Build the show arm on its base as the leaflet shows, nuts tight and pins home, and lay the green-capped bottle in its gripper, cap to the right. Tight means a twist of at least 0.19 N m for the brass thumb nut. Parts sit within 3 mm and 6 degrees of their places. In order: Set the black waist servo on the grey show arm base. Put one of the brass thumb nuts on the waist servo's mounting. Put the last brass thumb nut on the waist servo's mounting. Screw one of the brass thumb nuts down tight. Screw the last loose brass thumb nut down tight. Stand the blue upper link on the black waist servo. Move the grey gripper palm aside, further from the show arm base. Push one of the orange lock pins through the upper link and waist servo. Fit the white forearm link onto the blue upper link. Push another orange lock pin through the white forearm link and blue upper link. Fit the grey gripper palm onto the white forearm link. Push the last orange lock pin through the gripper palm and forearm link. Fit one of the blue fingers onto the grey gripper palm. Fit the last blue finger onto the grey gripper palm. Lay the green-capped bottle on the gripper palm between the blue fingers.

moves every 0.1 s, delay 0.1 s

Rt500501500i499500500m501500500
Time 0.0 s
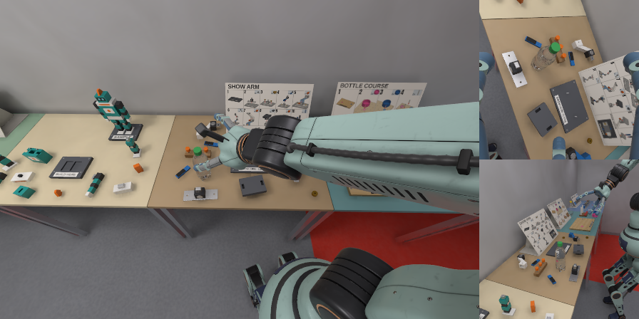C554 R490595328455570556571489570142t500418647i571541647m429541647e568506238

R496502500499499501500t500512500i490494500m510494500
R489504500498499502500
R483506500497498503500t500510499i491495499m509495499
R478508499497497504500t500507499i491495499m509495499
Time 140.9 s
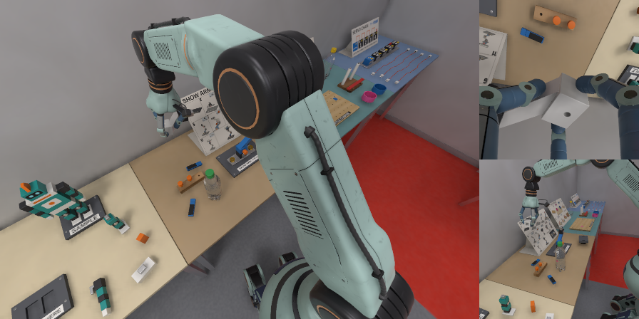C555 R442612362481598496410481462041t500475645i526514646m472515646e511533301

R515497493484526506500
R515496493483526506500
R514494494483526505500
R513493495483526505500
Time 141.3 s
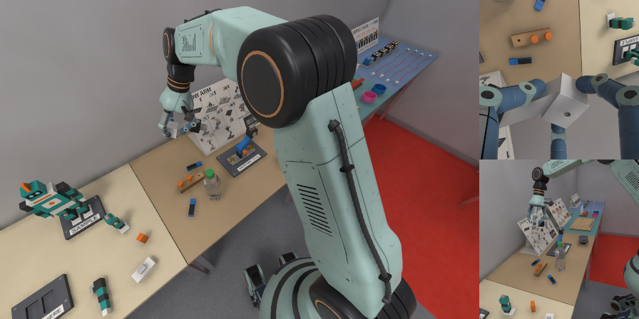C554 R448610359467593483405468506041t500475645i526514646m472515646e518529302

R512492496483525505500t500521490i463488479m537482478
R511491498483525505500
R511489499483525505500
R511489499482525505500t500520490m536483479
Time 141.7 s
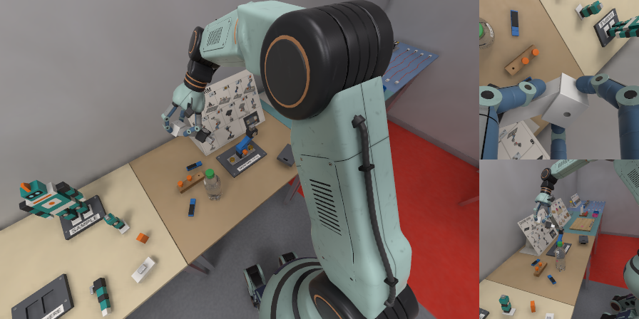C554 R453607357452584476419469549041t500475645i526514646m472515646e525526301

R511488500482525505500
R511487501482524505500
R511486503481524506500t500520491m537483479
R511486504481524506500
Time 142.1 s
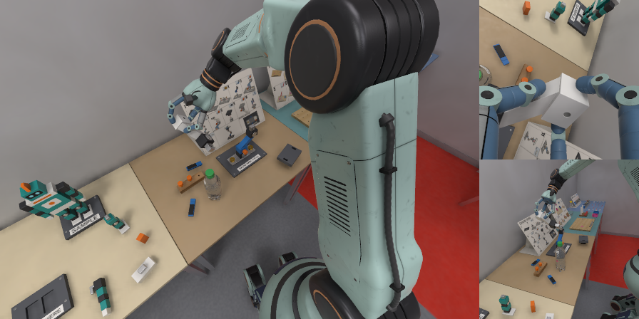C554 R457601357437573475447482583041t500475645i526514646m472515646e531522299

R512485505481523506500
R513485506481523506500
R514485508480523507500
R515484509480523508500
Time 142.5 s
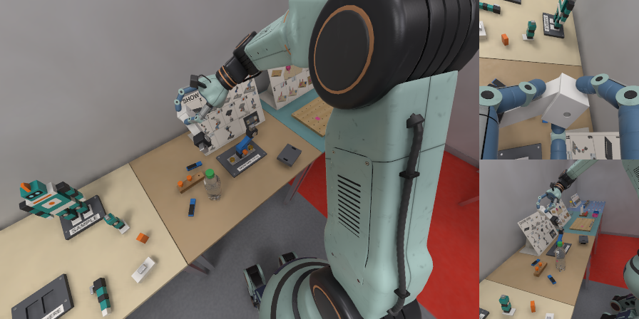C554 R462595359423560481480505598041t500475645i526514646m472515646e536520297

R515484509480522508500
R516483510480522509500
R518483511480522510500
R520483512480522510500t500519492m538484479
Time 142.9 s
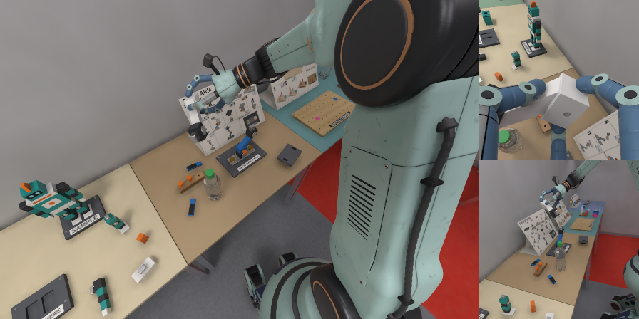C554 R468587364411546493511535593041t500475645i526514646m472515646e541517294

R521484513480521511500
R522483514480521512500
R524484514480521513500i462489479
R527484513481521514500
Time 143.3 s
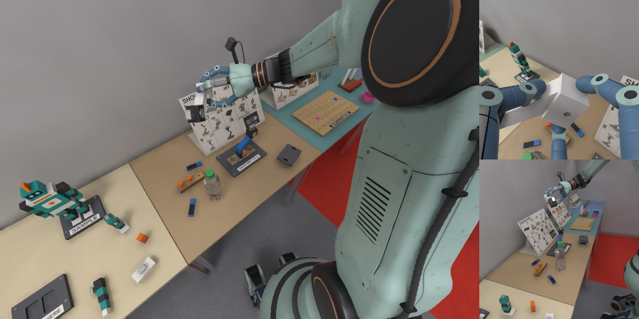C554 R477579370406531511529563571041t500475645i526514646m472516646e545514290

R529484513481520515500
R531485513481520516500
R532486512482519516500
R534486512483519517500t500517492
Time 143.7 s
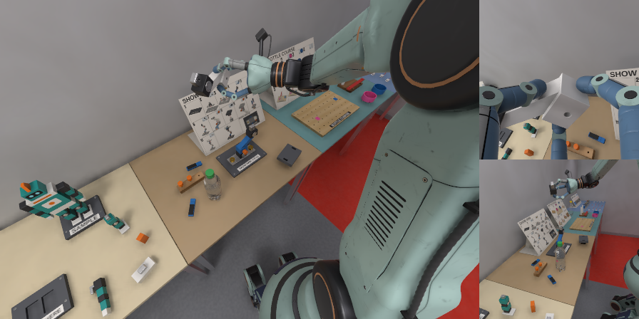C554 R490572377407517533530587540041t500476645i526515646m472516646e548512285

R536486511483519518500
R538488510484519519500
R537498513486516518500
R532513518489513515500
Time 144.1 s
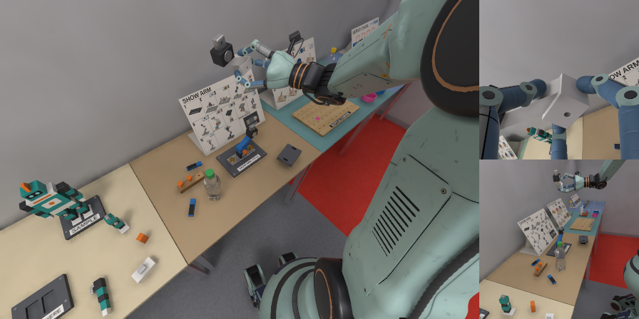C554 R506566382417504556511599509041t500476645i526515646m472516646e550509280

R520529522493508510500
R508541523
R502548522500500501500t499516492i461490478
R501551519
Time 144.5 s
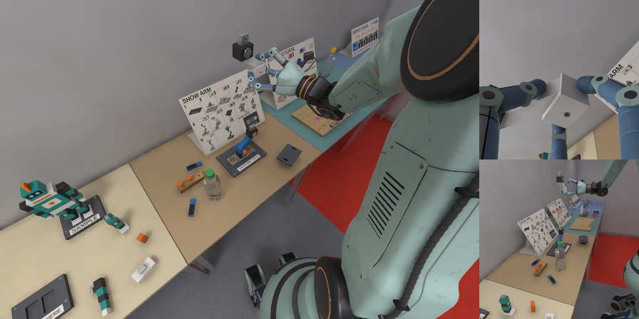C554 R516577391424499565496600497041t500476645i526515646m472516646e552515291

R501550516
R501551513
R501551511
R501553508t499515493m538484478
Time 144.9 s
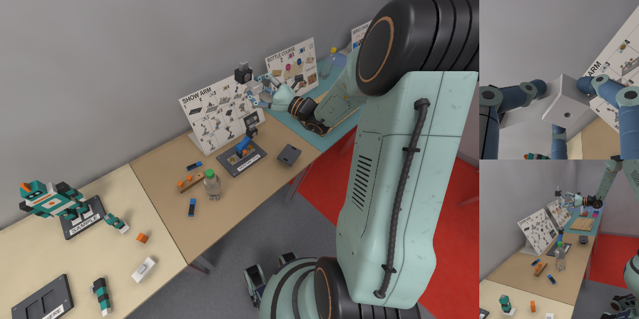C554 R516599399424498565496600498041t500476644i526515646m472516646e555528310

R500553505500501500500
R500552504
R501549501500501500500
R501545500500501500500
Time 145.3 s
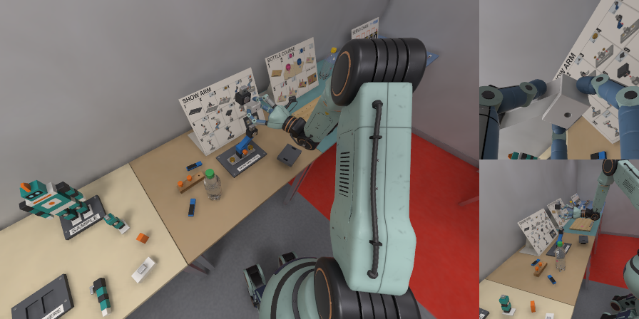C554 R516622402424498565496600498041t500476644i526515646m472516646e556544325

R501536499
R500526499
R500515499t499514494i461490478
hold
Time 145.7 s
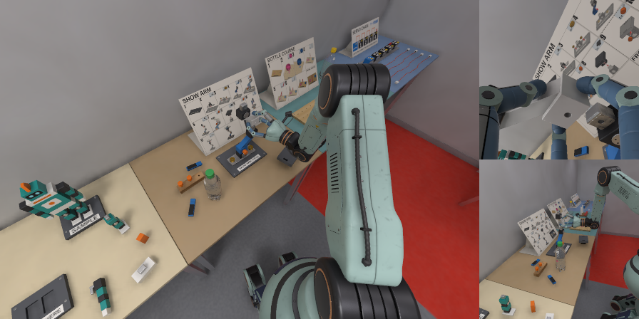C555 R516638402425498566496600498041t500476644i526515646m472516646e557557332

hold
Rt499514494
R500500500t499514494m539485478
R500502500499501499500t499514494
R499504501t499514494
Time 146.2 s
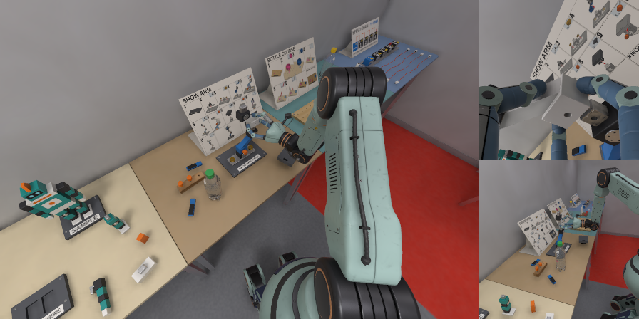C554 R516639402425498566496600498042t500476645i526515646m472516646e557558333

R499505501500500499500t499514494
R499505501t499513495
R500505501t499513495
R500506500t499513494
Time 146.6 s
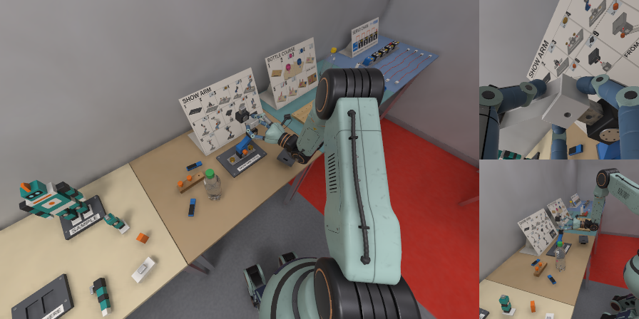C554 R516642402425500566498600498042t500476645i526515646m472516646e556559333

R500506500t499514494
R500500500t499515494m539486477
Rt499514494
Rt499514494
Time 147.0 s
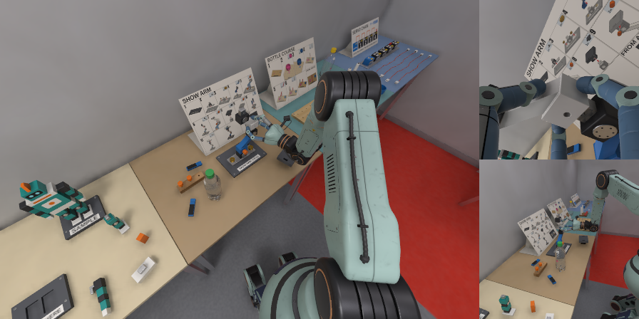C555 R516643402425500566498600498042t500475645i526515646m472516646e557560334

Rt499513494
Rt499513494
Rt499513494
R499499500t499513495
R499496499t499513495
R500492499t499513495
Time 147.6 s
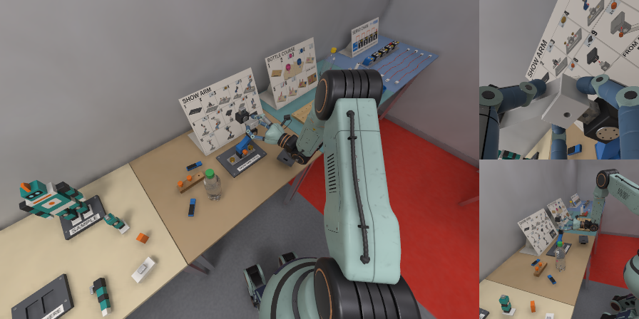C554 R516642402425500566498600498042t500475645i526515646m472516646e556560334

R500492500t499513494m540486477
Rt499513494
Rt499513494
Rt499513495
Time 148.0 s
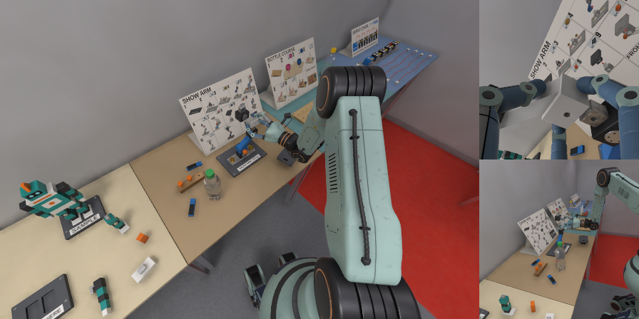C554 R516640402425500566498600498042t500475645i526515646m472516646e556558333

Rt499513495m540486477
R501502500t499513495
R501504499500501501500t499513494
R501506499500501502500t499513494
R501506500t499513495
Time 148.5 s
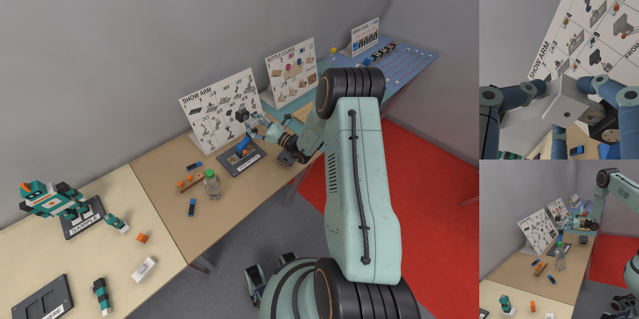C554 R516641402426500567497600498042t500476645i526515646m472516646e556559333

R501505500t499512495
R500505500t499512495m540486477
R500506500t499512495
R500506500t499512495
